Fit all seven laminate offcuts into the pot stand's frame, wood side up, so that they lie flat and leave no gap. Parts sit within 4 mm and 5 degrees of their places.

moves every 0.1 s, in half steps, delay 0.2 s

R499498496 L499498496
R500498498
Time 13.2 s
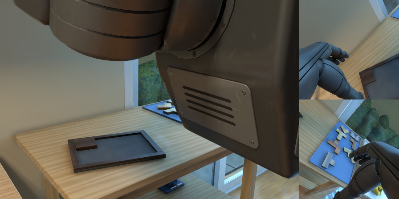C516 R597528456500600500446500584081t513490603i518589604m503589605r489590602l476588586e626434385 L485515434500600500554500416081t513510603i518411604m503410605r489410602l476412586e443466360

R504496503504502503500
R512496513509506509500
R519496524516512516500
R529498535521518521500
R534504544526524527500
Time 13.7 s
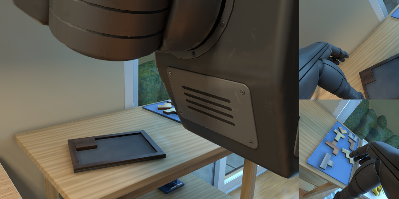C516 R598528457497600503448496585081t513490603i518589604m503589605r489590602l476588586e628435384 L485515434500600500554500416081t513510603i518411604m503410605r489410602l476412586e443466360

R537516550526528531500
R531532554524530531500
R517552556518530530500e586640513
R493570557510526527500e575658531
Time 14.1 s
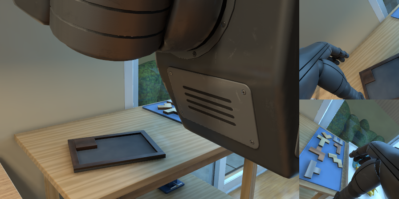C516 R603529465484597517461478590081t513490603i518589604m503590605r489590602l476588586e640446381 L485515434500600500554500416081t513510603i518411604m503410605r489410602l476412586e443466360

R461588556501518522500e557670551
R420596551492508515500e530670575
R379592546485494508500e501658599
R343578537482480500500e473636615
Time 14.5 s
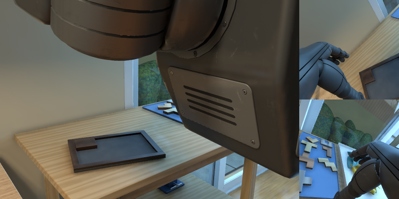C516 R602540475472593525478468592081t513490603i518589604m503590605r489590602l476588586e653469384 L485515434500600500554500416081t513510603i518411604m503410605r489410602l476412586e443466360

R320554526481466492500
R310530511484454484500
R314506498487446477500e415542624 Le502500502
R331486488490442471500 L499498496
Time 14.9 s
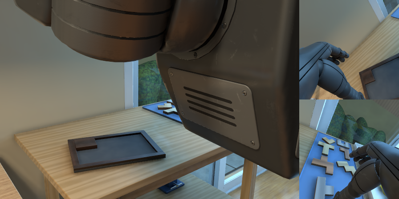C516 R579553481469594513469478592081t513490603i518589604m503590605r489590602l476588586e651491401 L485515434500600500554500416081t513510603i518411604m503410605r489410602l476412586e443467359

R351468483496442466500e407482603 Le501502504
R372458480502444466500
R403454480504452467500e422452567 Le500502502
R429456483505460473500
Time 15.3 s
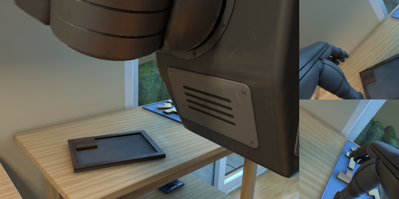C516 R553552480482598499440490579081t513490603i518589604m503590605r489590602l476588586e638497419 L485515434500600500554500416081t513510603i518411604m503410605r489410602l476412586e443466360

R452462486505468477500e448456535
R470472488504480485500
R485484492503488492500
R493492495
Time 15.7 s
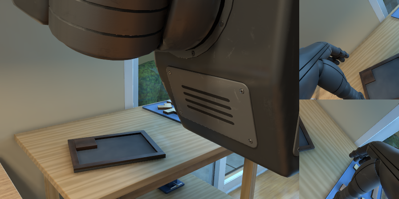C516 R542545477498600499423499564081t513490603i518589604m503590605r489590602l476588586e627490428 L485515434500600500554500416081t513510603i518411604m503410605r489410602l476412586e443466360

hold
R498498498500500500500
hold
R499498496
hold
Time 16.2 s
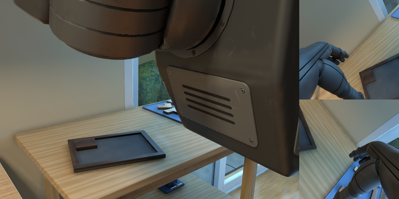C516 R540544477500600500421500561081t513490603i518589604m503590605r489590602l476588586e625488429 L485515434500600500554500416081t513510603i518411604m503410605r489410602l476412586e443466360

hold
Ri501500500r500487501l500496502
Ri502500500m501500500r500463494l502476506
Rm502500500r502447471l505451493
Rr502459456l506450469
Rr502482463l504471462
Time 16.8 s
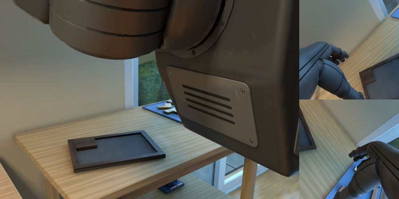C516 R540544477500600500421500561081t513490603i519589604m504590605r489564601l477573591e625488429 L485515434500600500554500416081t513510603i518411604m503410605r489410602l476412586e443466360

Rr501497483l501494472
Rl500501488
Rr500500496
Rr500500496 B501496504
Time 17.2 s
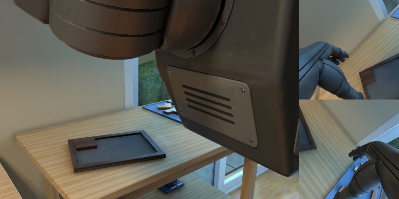C516 R540544477500600500421500561081t513489603i520589604m505590605r492534559l482533553e625488429 L485515434500600500554500416081t513510603i518411604m503410605r489410602l476412586e443466360

Rl500500499 B502488512
B504478522
B506469531
B509460539
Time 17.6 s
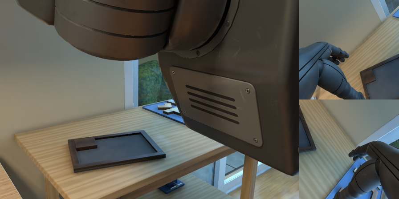C516 R539544478500600500420500560081t513489603i520589604m505590605r492534556l482533550e625488432 L484515434500600500556500417081t513510603i518411604m503410605r489410602l476412586e444466360

B511453546
B512448552
B513445557
B514442559
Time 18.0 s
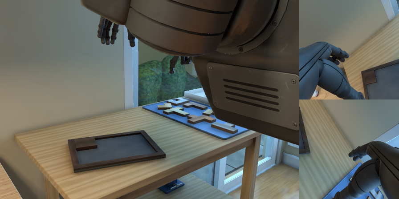C516 R533544490500600500413500549081t513489603i520589604m505590605r492534556l482533550e624488452 L484515439500600500565500424081t513510603i518411604m503410605r489410602l476412586e453466360

B514442559
B513443557
B512446554
B511451549
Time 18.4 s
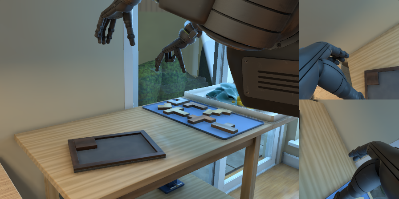C516 R521544504500600500406500533081t513489603i520589604m505590605r492534556l482533550e617488482 L482515445500600500578500437081t513510603i518411604m503410605r489410602l476412586e465466361

B510458543
B508465535
B505474526
B503484516
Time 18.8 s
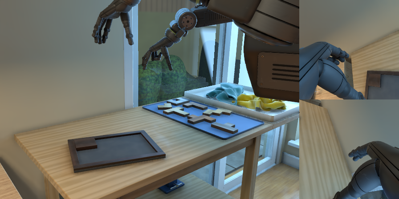C516 R510544513500600500402500519081t513489603i520589604m505590605r492534556l482533550e607488507 L479515450500600500586500449081t513510603i518411604m503410605r489410602l476412586e475466364

B501493507
hold
hold
hold
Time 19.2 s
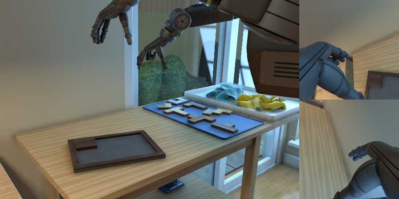C516 R506544516500600500401500515081t513489603i520589604m505590605r492534556l482533550e603488515 L478515451500600500588500452081t513510603i518411604m503410605r489410602l476412586e478466365

hold
hold
hold
hold
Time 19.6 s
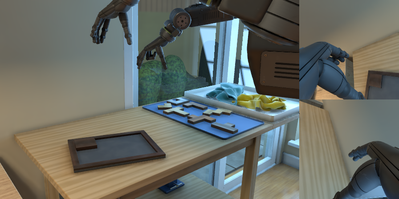C516 R506544516500600500401500515081t513489603i520589604m505590605r492534556l482533550e603488515 L478515451500600500588500452081t513510603i518411604m503410605r489410602l476412586e478466366

hold
R505502505t500505501i500495501m500495500
R511512519500498500500
R522534546500494500500i500496501m500495500
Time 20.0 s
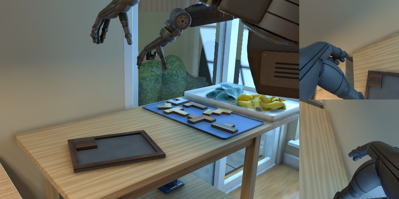C516 R506544515500600500401500515081t513489603i520589604m505589605r492534556l482533550e603488515 L478515451500600500588500452081t513510603i518411604m503410605r489410602l476412586e478466366

R535558570500490500500t500506501i500497500m500499500
R544582593500486500500t500501500i500499500m500499500
R550600604502486500500
R553610612502486500500
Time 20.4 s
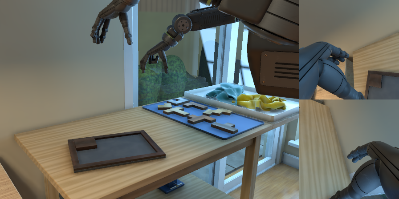C516 R510550523500600499401500511075t513496605i520583605m505584605r492534556l482533550e605490515 L478515451500600500588500452081t513510603i518411604m503410605r489410602l476412586e478466366

R553612614502486500500
R550614608502486500500
R545614595504486501500
R533608568
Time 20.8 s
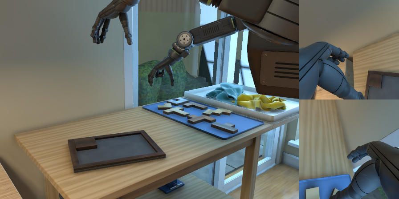C516 R518568541501600499400501503076t513495604i520583605m505584605r492534556l482533550e605496515 L478515451500600500588500452081t513510603i518411604m503410605r489410602l476412586e478466366

R521594540e455556494
R510568517
R503540504
R500520500
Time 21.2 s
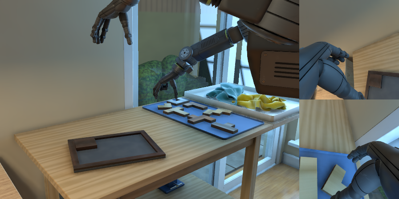C516 R522585552500600500400500498076t513495604i520583605m505584605r492534556l482533550e599506515 L478515451500600500588500452081t513510603i518411604m503410605r489410602l476412586e478466366

R500506498
hold
hold
hold
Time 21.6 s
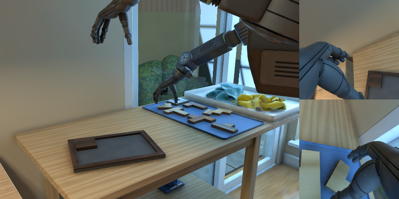C516 R523589553500600501400500498076t513495604i520583605m505584605r492534556l482533550e596509514 L478515451500600500588500452081t513510603i518411604m503410605r489410602l476412586e478466366

hold
R501496496
R501494494
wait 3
R499510496500498500500
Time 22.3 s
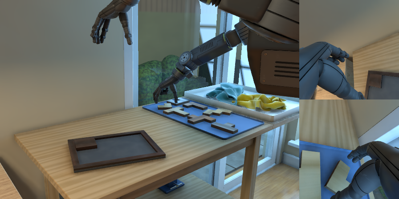C516 R523588553500600501400500498076t513495604i520583605m505584605r492534556l482533550e596509514 L478515451500600500588500452081t513510603i518411604m503410605r489410602l476412586e478466366

R496520497498496500500
R496528497
R497528496
R501522496
hold
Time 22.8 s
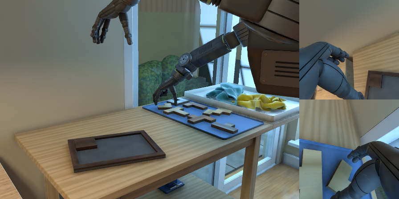C516 R522591553500600500400500497076t513495604i520583605m505584605r492534556l482533550e594511514 L478515451500600500588500452081t513510603i518411604m503410605r489410602l476412586e478466366

hold
hold
hold
R500500498t500507500i500494500m500494500
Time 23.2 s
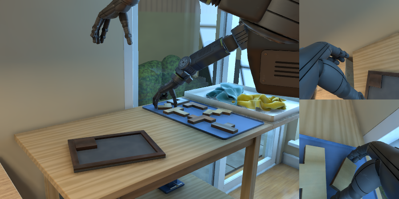C516 R522594552500600500400500496076t513495604i520583605m505584605r492534556l482533550e593513513 L478515451500600500588500452081t513510603i518411604m503410605r489410602l476412586e478466366

R498502500t500512500i500489500m500489500
Rt500505500i500498500m500499500
Rt500507500i500497500m500497500r500500499l500500499
Rt500513500i500494500m500495499r500500497l500500498
Rt501520499i500489500m500489499
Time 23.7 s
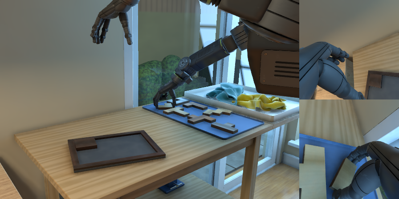C516 R522595553500600500400500496061t513503604i520576605m505577605r492534556l482533550e592513513 L478515451500600500588500452081t513510603i518411604m503410605r489410602l476412586e478466366

R501492496l501500498
R499484496t501519498i499489500m500490499r500500498l501501498
R499468494r500500498
R498454486502500500500r500500498l500500498
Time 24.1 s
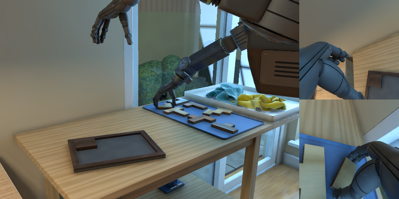C516 R522595553500600500400500496058t513505605i520576605m505576605r492534553l482533548e592513513 L478515451500600500588500452081t513510603i518411604m503410605r489410602l476412586e478466366

R490446457502496500500r500500498l500500498
R480446422502492500500e530448510
R469456383500488500500t501519499r500500498l500500498
R461468356500486500500
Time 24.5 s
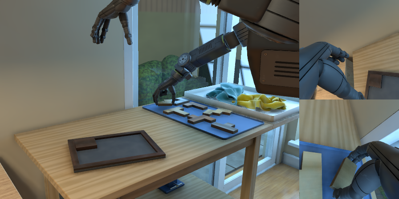C516 R521589551500600500400500496058t513505604i520576605m505576605r492534551l482534546e596509514 L478515451500600500588500452081t513510603i518411604m503410605r489410602l476412586e478466366

R455482340498486500500e490462503
R448490333498484500500r500501499l500501499
R448494331498484500500
R449496329498482500500e451496498
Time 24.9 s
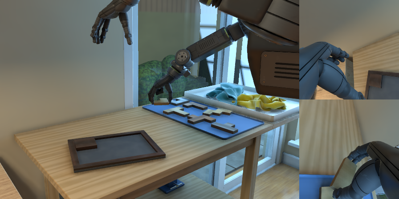C516 R515584531501600501401501490058t513505605i520576605m505576605r492534549l482534544e599502515 L478515451500600500588500452081t513510603i518411604m503410605r489410602l476412586e478466366

R447496327498482500500
R447496327498484500500r499501499
R446496332498484502500
R446500336498484502500
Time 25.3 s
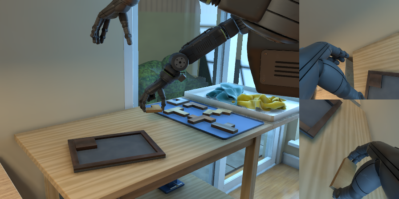C516 R507583505501600501402501480058t513505605i520576605m505576605r492535548l482535543e591499515 L478516451500600500588500452081t513510603i518411604m503410605r489410602l476412586e478466366

R449508339500484502500
R452516351500486502500
R464520382500490502500
R475518417
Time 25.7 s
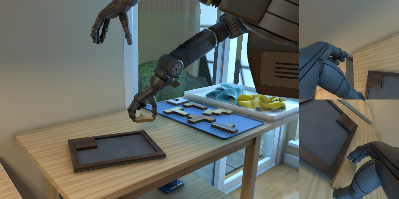C516 R498584479501600501404501471058t513505605i520576605m505576605r491535547l482535543e579504513 L478515451500600500588500452081t513510603i518411604m503410605r489410602l476412586e478466366

R488512453498496500500
hold
hold
hold
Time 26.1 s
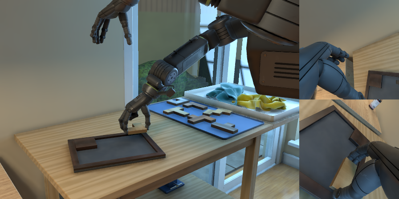C516 R493587464500600501406501467058t513505605i520576605m505576605r491535547l482535543e570510509 L478515451500600500588500452081t513510603i518411604m503410605r489410602l476412586e478466366

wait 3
R502500500
hold
hold
R501508496501502494500
R501516494502502486500e468492488
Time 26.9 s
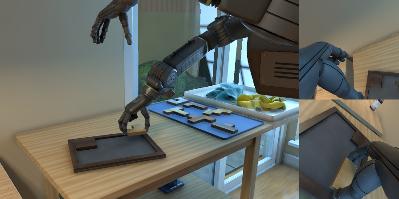C516 R493587463500600500406500466058t513505605i520576605m505576605r491535547l482535543e570510509 L478515451500600500588500452081t513510603i518411604m503410605r489410602l476412586e478466366

R501524492
R501524494503500492500
R502518498
R502510498
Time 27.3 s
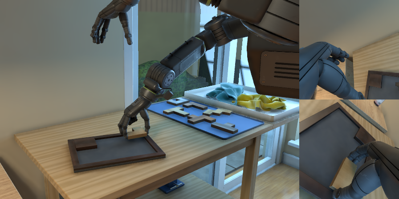C516 R493590462506600501406506467058t513505605i520576605m505576605r491535547l482535543e567510508 L478515451500600500588500452081t513510603i518411604m503410605r489410602l476412586e478466366

hold
hold
hold
R502500498t500514499i500492500m500493500
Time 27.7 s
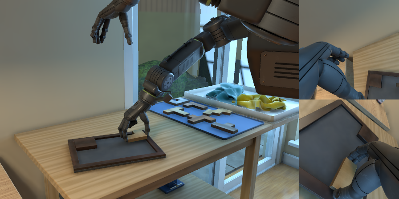C516 R493592462507600501406507467058t513505605i520576605m505576605r491535547l482535543e566511507 L478515451500600500588500452081t513510603i518411604m503410605r489410602l476412586e478466366

R500502498t500505500i500497500m500498500
R500502498498500500500t500499500i500501500m500501500
Rt500499500i500501500m500501500
R502488498499500504500t500499500i500502500m500502500
R504476497499500508500t500498500i500503500m500502500
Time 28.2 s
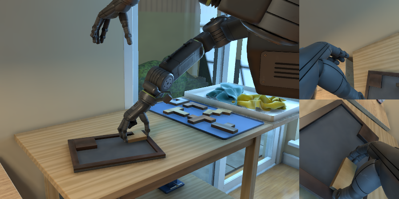C516 R493593462507600501406507467062t513503605i520577605m506577605r491535547l482535543e566511507 L478515451500600500588500452081t513510603i518411604m503410605r489410602l476412586e478466366

R504462497500500512500t500493500i500506500m500505500r500500501l500500501
R504456497500500512500t500492500m500506500r500499504l500499503
R502464498m500504500r500499503
R501478496t500498500r500499506l501498503
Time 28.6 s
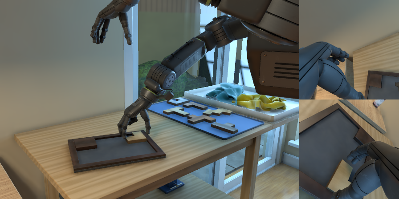C516 R493589462503600500406503467070t513499605i520582605m506581605r491535548l482535544e568510508 L478515451500600500588500452081t513510603i518411604m503410605r489410602l476412586e478466366

Rl501499503
Rl501499502
Rr500500502
Rl500500501
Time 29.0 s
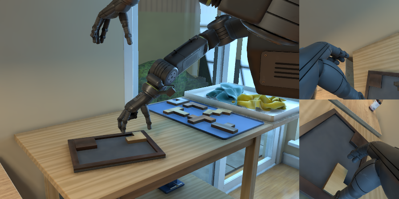C516 R493585462500600500406500467076t513495605i520583605m506583605r491534554l482533548e570509509 L478515451500600500588500452081t513510603i518411604m503410605r489410602l476412586e478466366

Rt500503500i500496500m500497500l500500502
R502496498t500508500i500491500m500491500
R500494500t500512500i500488500m500488500
R502490502t500511500i500488500m500488500
R505490509500504500500t500509500i500495500m500495500
R519490536500512500500t500504500i500496500m500495500
